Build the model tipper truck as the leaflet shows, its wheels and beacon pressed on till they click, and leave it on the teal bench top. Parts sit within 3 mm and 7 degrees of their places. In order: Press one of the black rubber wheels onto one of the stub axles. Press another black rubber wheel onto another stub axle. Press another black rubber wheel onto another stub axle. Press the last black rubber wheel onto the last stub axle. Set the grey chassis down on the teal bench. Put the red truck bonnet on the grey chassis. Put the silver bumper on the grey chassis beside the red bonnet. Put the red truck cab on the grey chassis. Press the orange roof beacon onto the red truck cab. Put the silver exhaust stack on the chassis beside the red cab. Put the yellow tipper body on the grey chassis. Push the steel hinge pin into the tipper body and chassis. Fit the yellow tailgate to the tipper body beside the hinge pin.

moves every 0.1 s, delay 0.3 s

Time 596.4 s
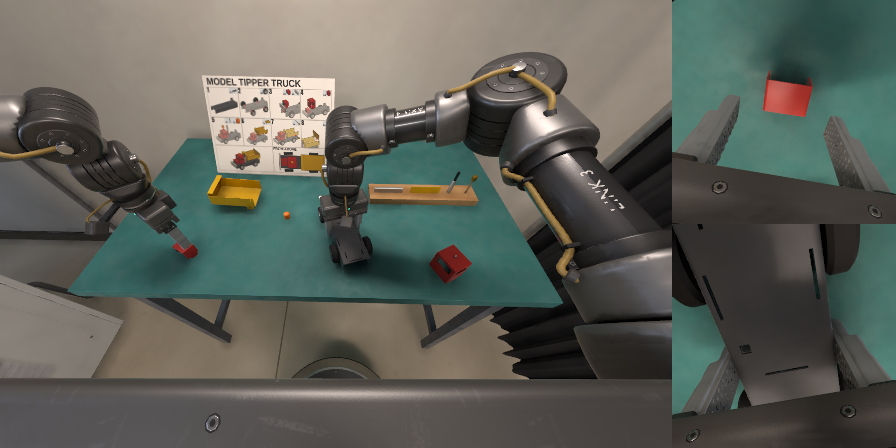C553 R507629345501600500404501473070e561537330 L402617329501600500415501553072e362527288 E500552

hold
L500503499
L500506498501501499500
R500500500 L499509497
L498510497
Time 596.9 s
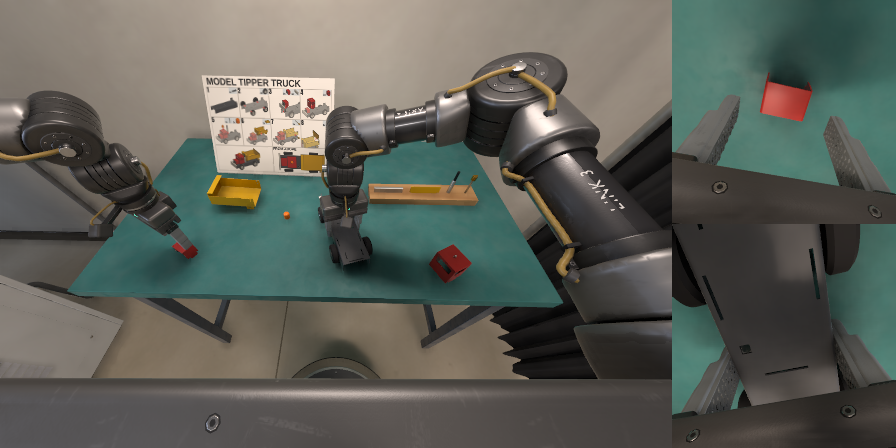C552 R507629345501600500404501473070e561537330 L402618329500600500413500550072e363527289 E500552

L499510498
L499509500
L500508501
L500507501
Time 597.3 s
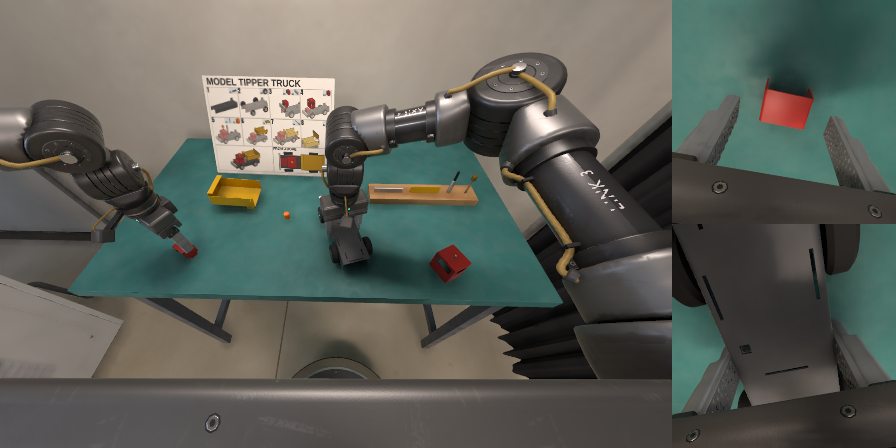C552 R507629345500600500404500473070e561537330 L402621328501600500414501550072e361530288 E500552

L500507500
L500507500
L500507500
R500501500 L500506500
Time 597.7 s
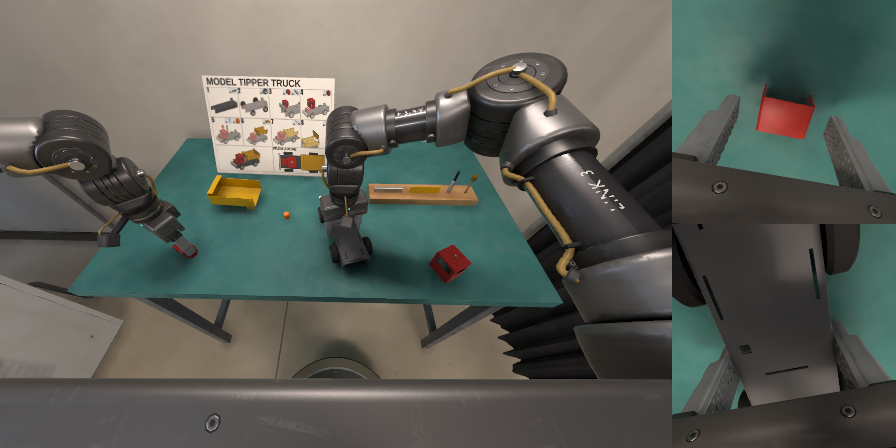C552 R507629345500600500404500473070e561537330 L402625328501600500414501550072e361532289 E500552

L500505500
L500504500
hold
hold
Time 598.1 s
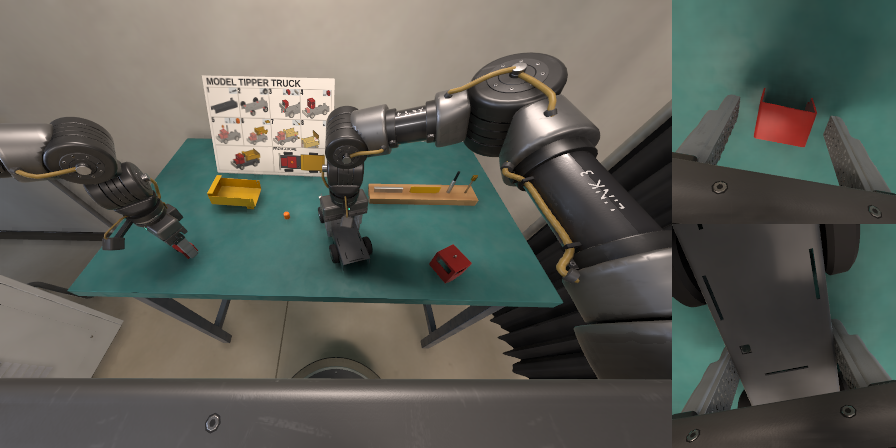C552 R507629345500600500404500473070e561537330 L402627328501600500414501550072e361533290 E500552

hold
R501501500500500499522 L500500500500500500460
L500500500500500500460
L500500500500500500460
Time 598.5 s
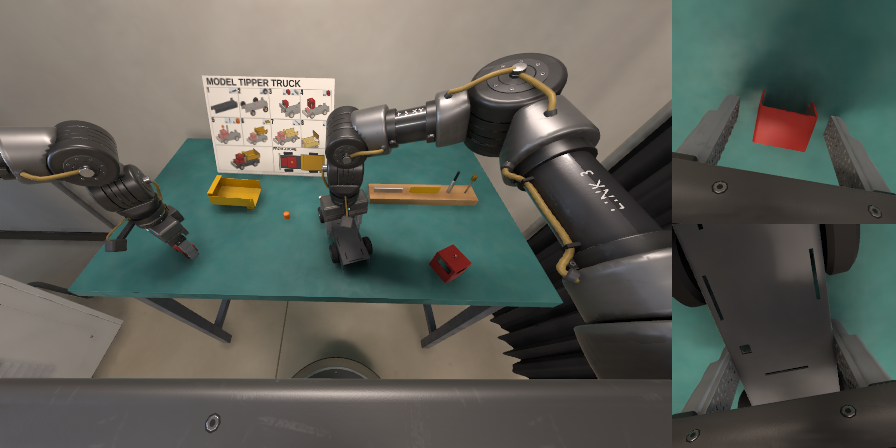C552 R507629345500600500404500473070e561537330 L402628328501600500414501550072e361533290 E500552

L500499500500500500460
R500500499 L500499499500500500460
L500499499500500500490
L500500500500500500490
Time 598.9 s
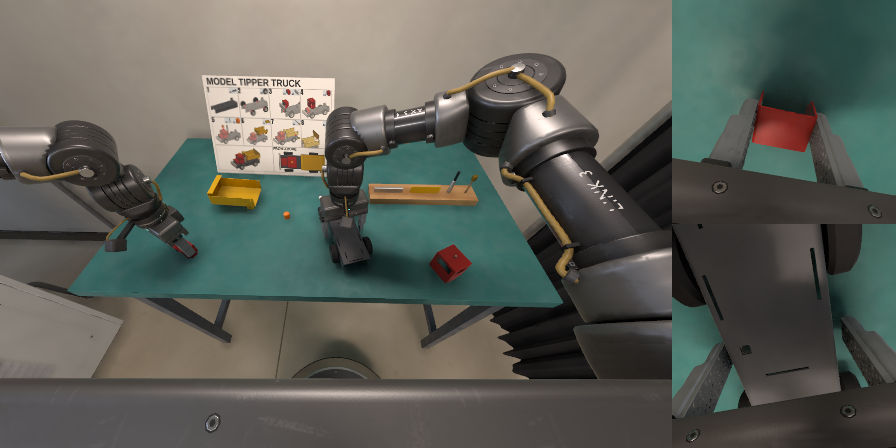C552 R507630345501600500404501473092e561537330 L402628328501600500414501550043e362533290 E500552

L500500500500500500490
hold
hold
hold
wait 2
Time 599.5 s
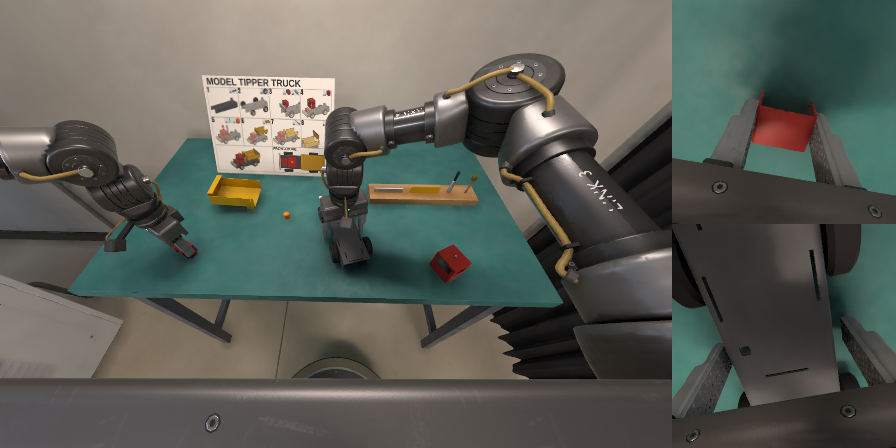C552 R507630345501600500404501473092e561537330 L402628328501600500414501550042e361533290 E500552

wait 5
R500492500500500500509
R500484500
R500473500
R500466500500499500500e503475495
R502462503500494500500
R506465506500489500500e504467492 L500498500
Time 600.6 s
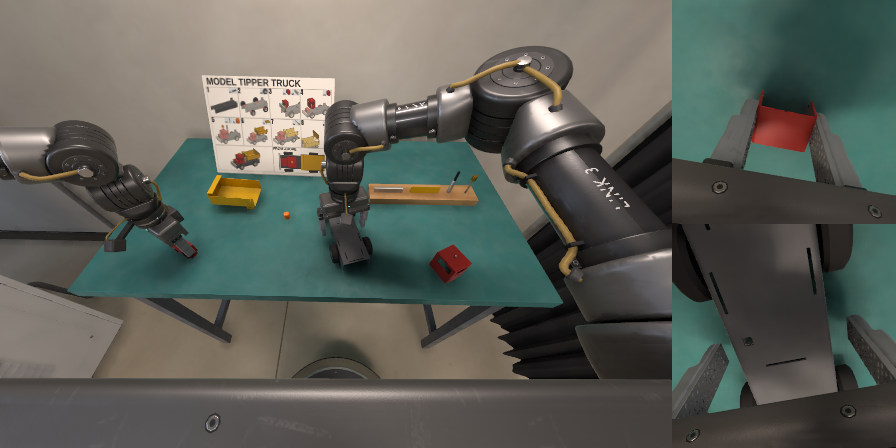C552 R507624345501600500404501473101e561534329 L402628328501600500414501550042e361533289 E500552

R509473509500484500500e504468491 L500491500
R510483510500482500500 L500482500
R510491510500481500500 L500471500
R510494510500482500500 L502462501500501500500
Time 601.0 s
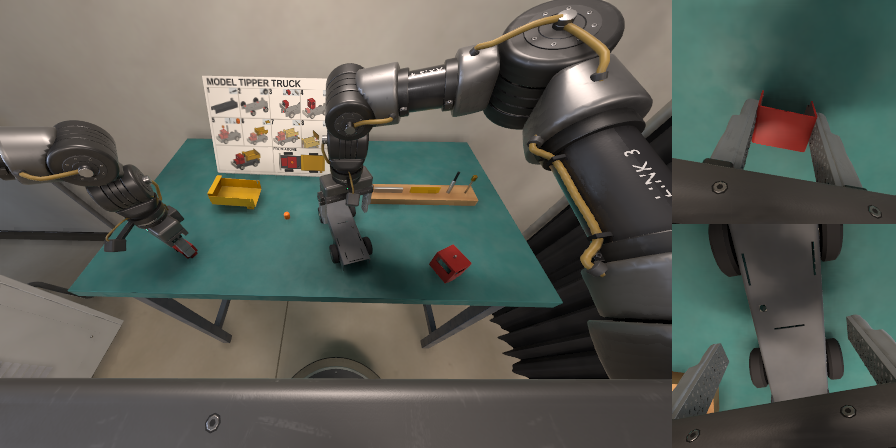C552 R509611347501600500408501460101e563522326 L402628328501600500414501550042e361533289 E500552

R511496510500481500500 L509457500500505500500e505474496
R511497510500481500500 L517458499500510500500
R511497510500481500500 L525470497500515501500
R511498510500482500500 L530484497500518501500
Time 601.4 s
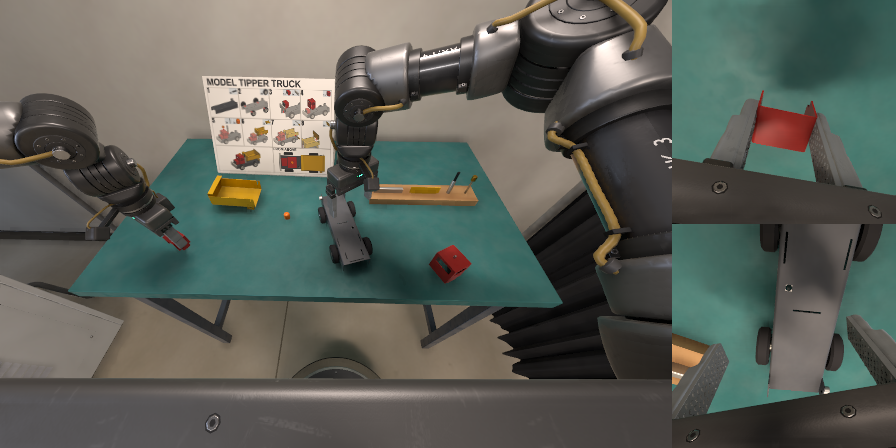C552 R513608351501600500421501438101e565518325 L403614328501600501415501552042e362526287 E500552

R509498511500482500500 L533493498500520500500
R509498511500482500500 L533497498500520499500
R509498510500481500500 L534498497500520500500e521489518
R510498510500481500500 L534498496500520500500
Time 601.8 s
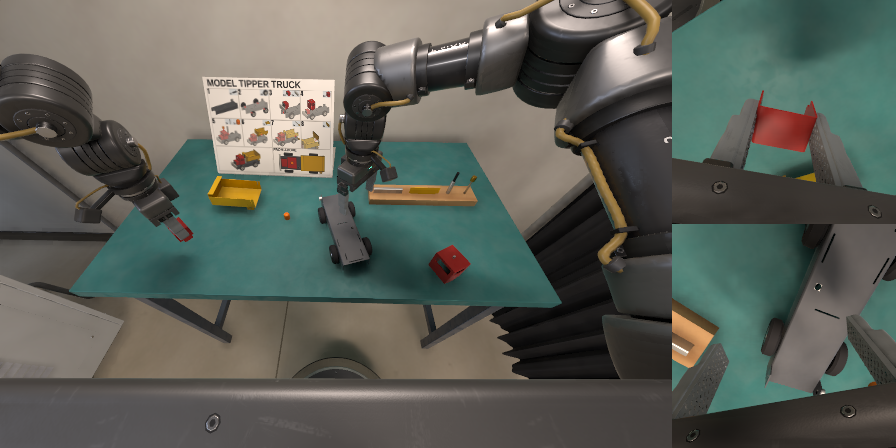C552 R517608355501600500440501420101e566517325 L413606327500600501429500571042e367519291 E500552

R511498510500481500500 L535498497500520500500
R512497510500482500500 L534498498500520500500
R511497510500482500500 L533498498500520500500
R510498510500482500500 L533497497500520500500
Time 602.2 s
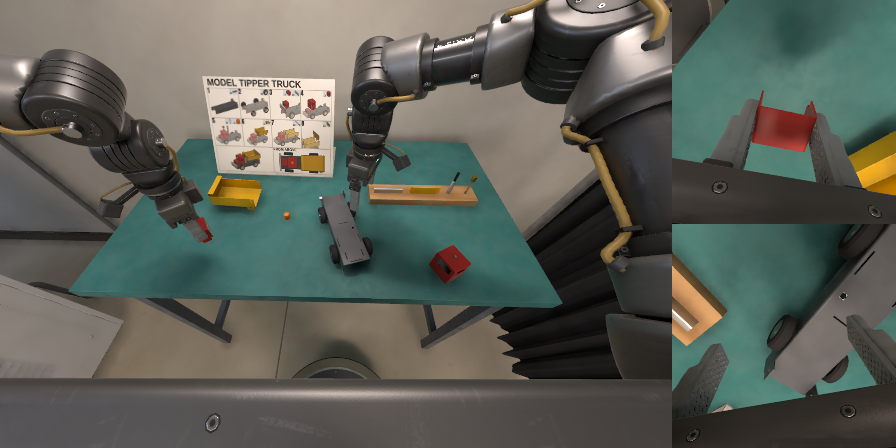C552 R520607359500600500463500407101e567515324 L427605326501600501451499587042e376515299 E500552

R510499510500481500500 L533497497500520500500e527491515
R510500510500481500500 L533498498500520499500
R510500510500482500500 L533498498500520499500
R508500509500483500500 L531498498500519500500
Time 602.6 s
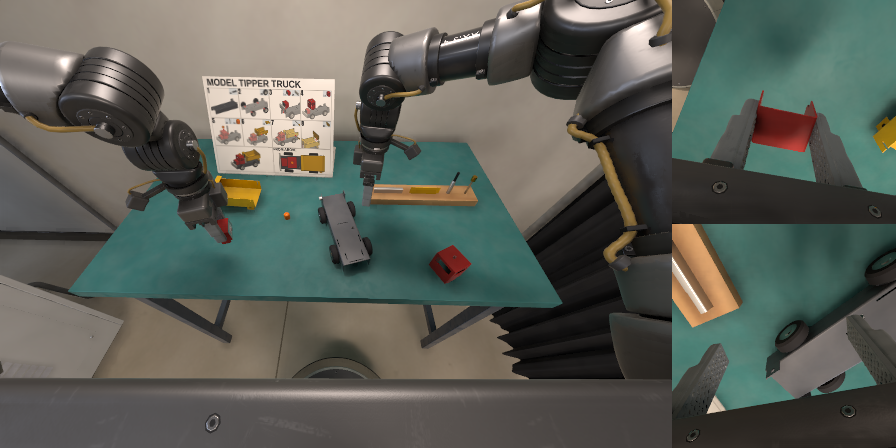C552 R525606363500600500488500401101e568514324 L440604325500600501477499597042e386512306 E500552

R505500505500489500500 L521499499500512500500
hold
R500500500
R499500500501500500500
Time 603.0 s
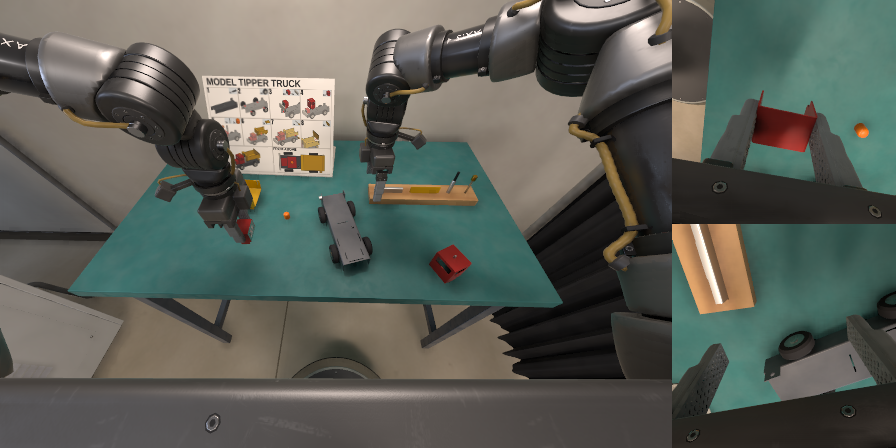C553 R528606367500600500510500401101e568513323 L452603325501600501502499600042e396510311 E500552

L499500499500500500500
hold
hold
hold
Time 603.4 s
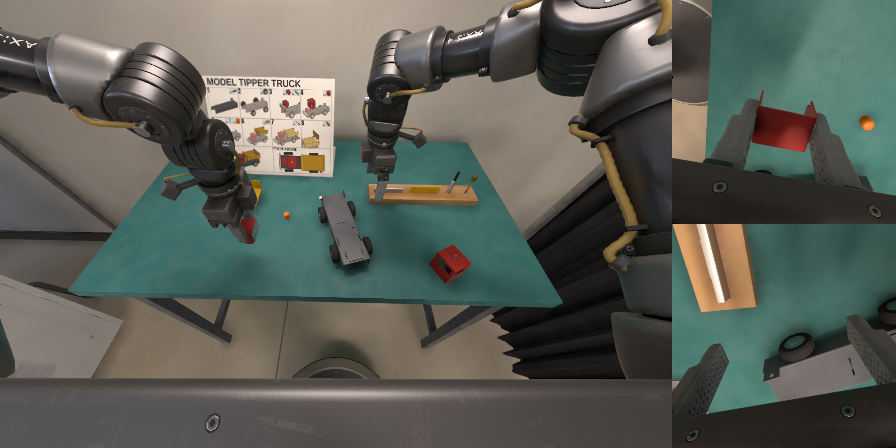C552 R528606367500600500511500401101e569513323 L452603325501600501502499600042e396510311 E500552

R503500503500493500500 L513499500500508500500
R506501506500485500500e501504502 L527498499500516500500e527493510
R509502509500481500500 L535497498500520500500
R510503509500481500500e502506503 L536497497500520500500
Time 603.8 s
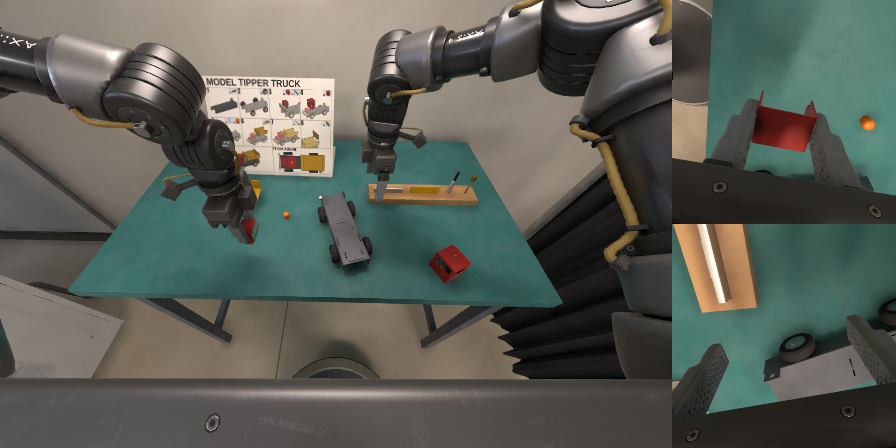C552 R528606367500600500514500401101e569513323 L454603325501600500505499600042e398510312 E500552

R509503508500482500500 L534498497500520500500
R507504506500482500500e502506502 L532499497500520500500
R507505506500481500500e502508503 L533498497501520499500
R507504507500481500500e503510504 L534497497501520499500
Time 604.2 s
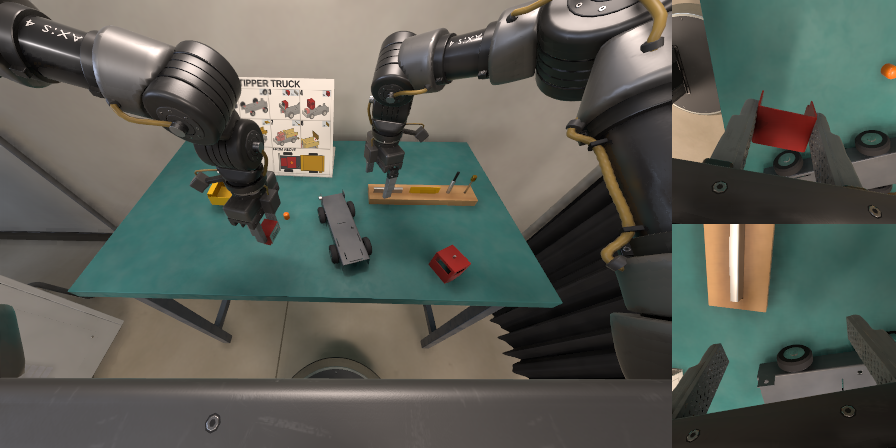C553 R531607371500600500539500408101e569515324 L467602324501600500532500595042e410508316 E500552

R508504508500481500500 L534496498500520500500
R508504508500482500500e501509504 L533497498500520500500
R507505508500482500500 L532498498500520500500
R506505507500482500500e501508503 L532498498501520500500
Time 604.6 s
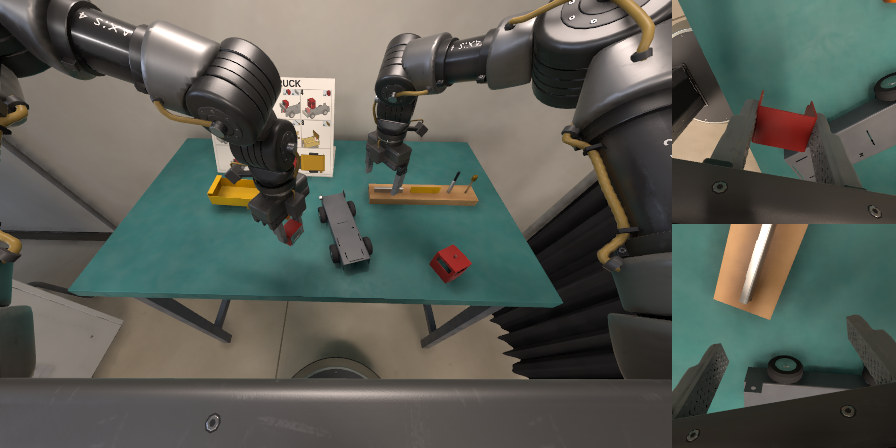C552 R534609373500600500561500421101e571518325 L481601323501600500557499582042e423507318 E500552

R506506507500481500500 L534499498500520500500
R507506507500481500500e501507502 L535499499500520500500
R508505507501481500500 L535499499500520500500
R508505508501481500500e502509503 L534498499501520499500
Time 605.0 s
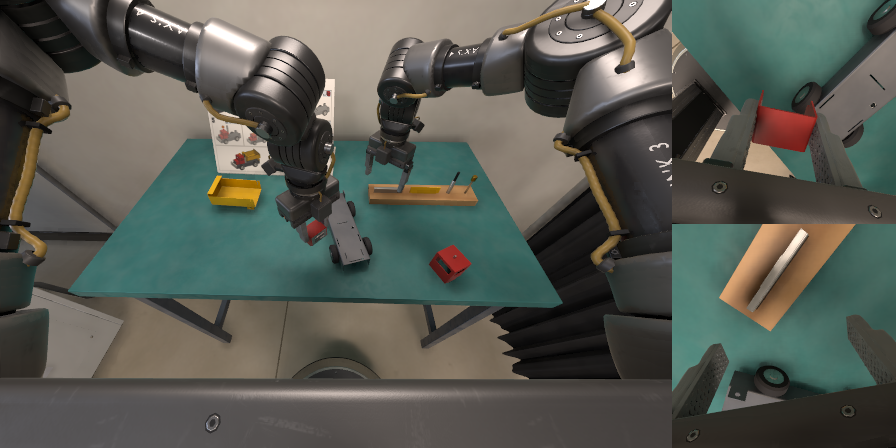C552 R537611376500600500579500439101e571521326 L494600322501600500578499563042e437506319 E500552

R508504508500482500500e501511503 L531501498501518499500
R507505507500482500500 L527505498500517500500
R506505506500483499500 L520511498500513500500
R505504506500485499500e498505502 L512515499500508500500e516507501
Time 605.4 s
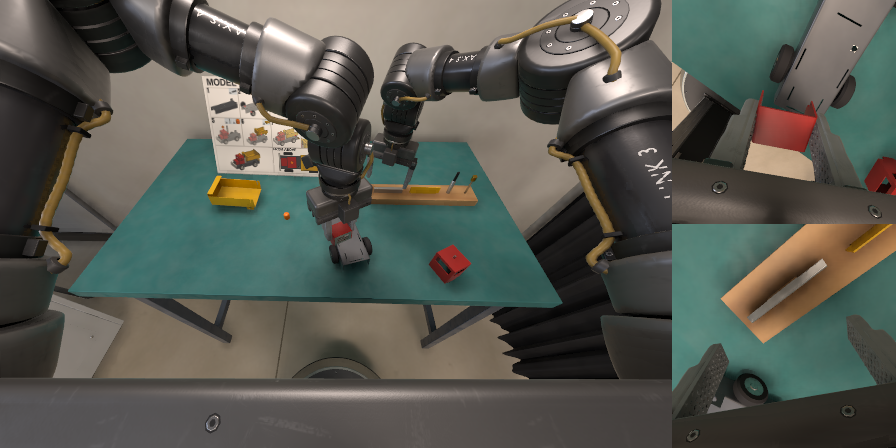C552 R540613380500600500592500462101e571524327 L507600322501600500592499540042e449506318 E500552

R504503505500487500500 L505517499
R504503504500489500500e502508502 L501515499
R504503503500490500500 L500513499
R503503503500492500500 L500511500
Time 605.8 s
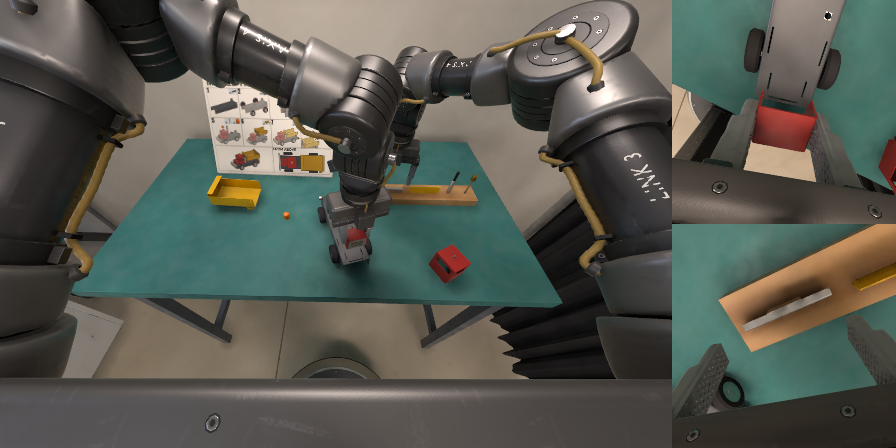C552 R542615382500600500598500483101e570527328 L513606321500600500596500528042e456509319 E500552

R503502503500493500500 L500510500
R502501502501495500500 L500509499
R500500501501497500500 L500505500
R500500500
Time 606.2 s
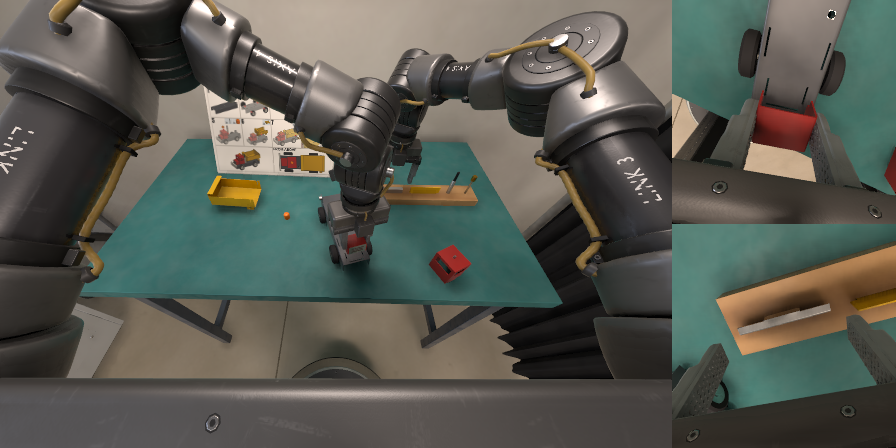C552 R544616383500600500600500495101e570528329 L513611321501600500596499528042e457512320 E500552

hold
hold
L500501501500501500500
L500503502500501501500
L500505503
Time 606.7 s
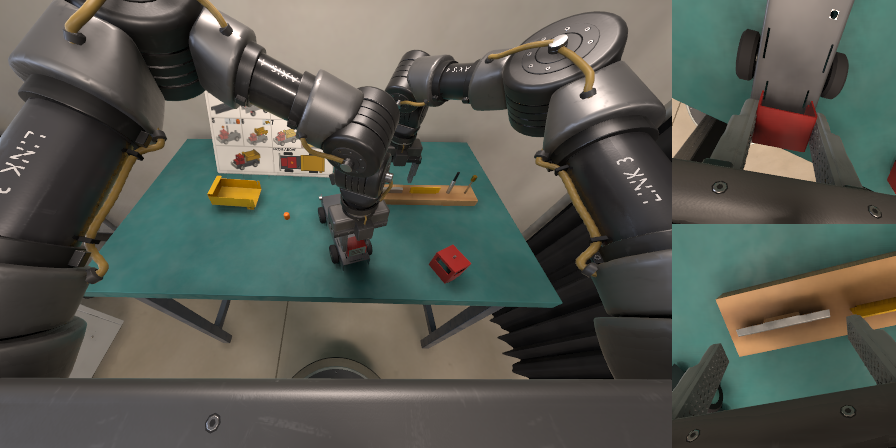C552 R544616383500600501600500498101e571528328 L513612321501600500596499528042e457513321 E500552

L500505502501501501500
L500505502
L500504501
L501504500
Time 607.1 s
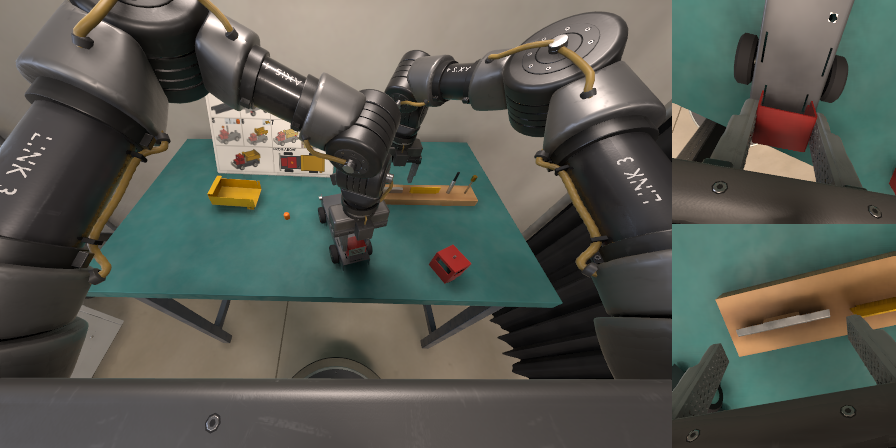C552 R544616383500600501600500497101e571528328 L513613322500600500596500527042e458514321 E500552

L501504500
L500503500500500501500
L500502500
L500502499
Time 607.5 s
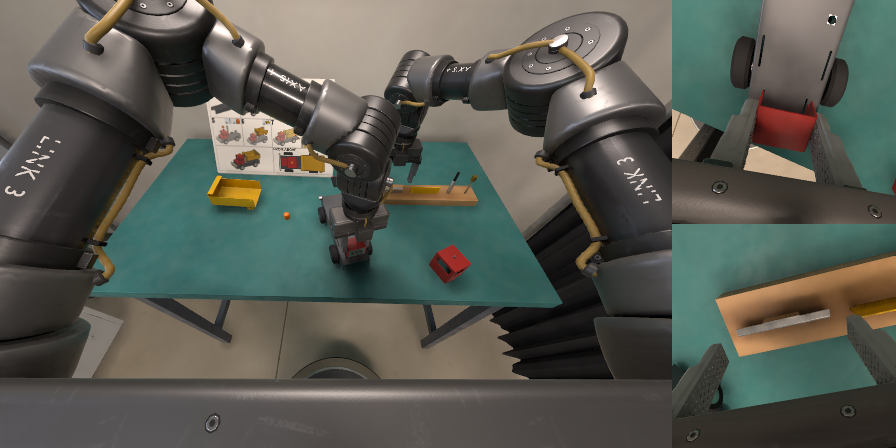C552 R544616383500600501600500497101e571528328 L513615322499600501596500526042e459515321 E500552

L500502500
L499502500
hold
hold
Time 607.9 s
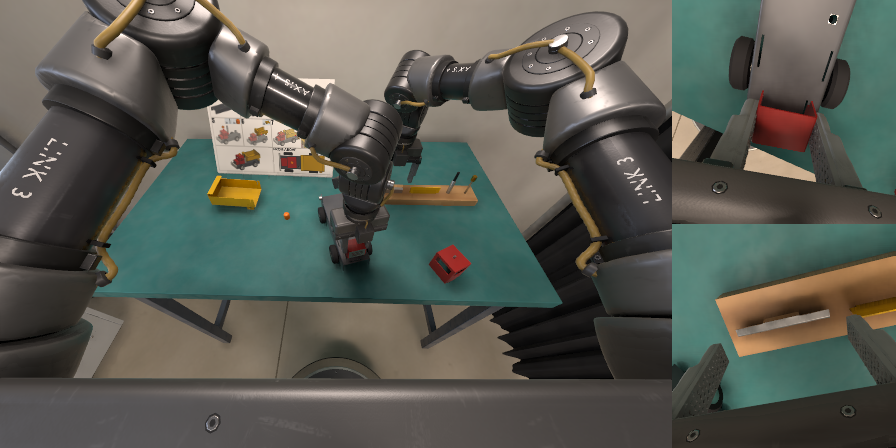C552 R544616383500600501600500497101e571528328 L513616322498600501596501526042e460516321 E500552

hold
L500500500
L500501500500499499500
hold
L499501500
L500501500
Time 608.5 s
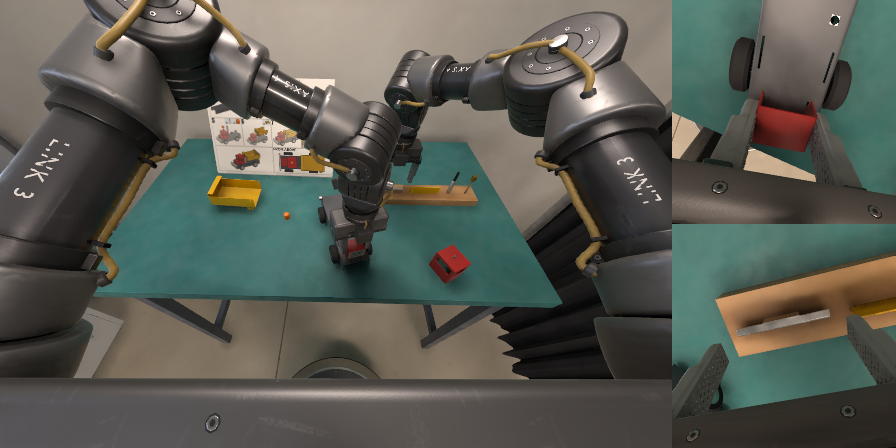C552 R544616383500600501600500497101e571528329 L513617323499600501596501527042e460517321 E500552

L500502500
hold
L500501499
hold
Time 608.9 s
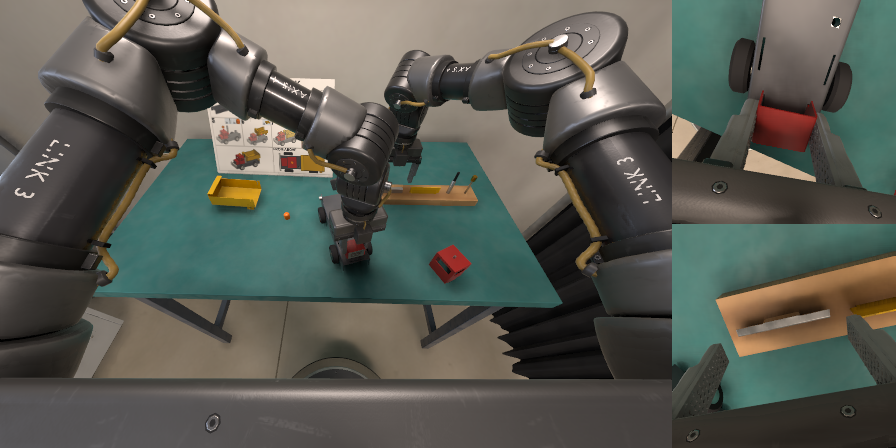C552 R544616383500600501600500497101e571528328 L513617323499600501596500527042e460517322 E500552

L500501499
L500501500
hold
L500501500
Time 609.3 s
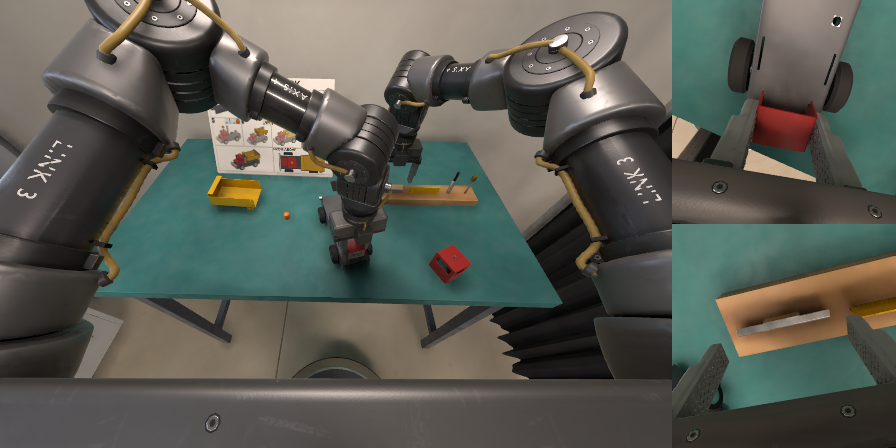C552 R544616383500600501600500497101e571528328 L513618322499600501596500527042e460517322 E500552

L499501500
L499502500
L499502501
L500502500
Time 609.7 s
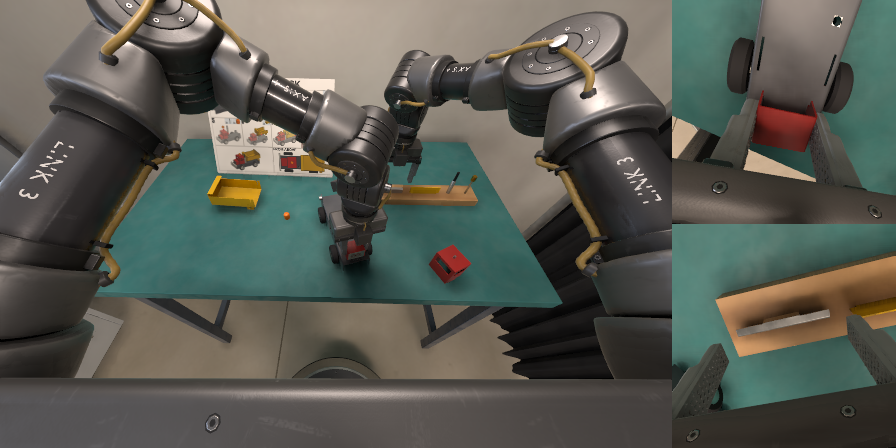C552 R544616383500600501600500497101e571528328 L513618322499600501596500527042e460518322 E500552

L500502500
L500502500
L500502500
L500502500
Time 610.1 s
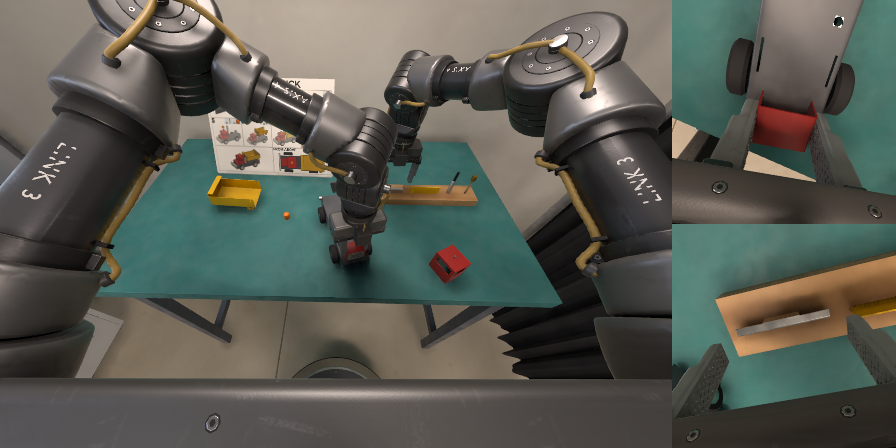C552 R544616383500600501600500497101e571528328 L513619323499600501596500527042e460518322 E500552

hold
L500502500
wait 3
L500502500500500500522
L500501500
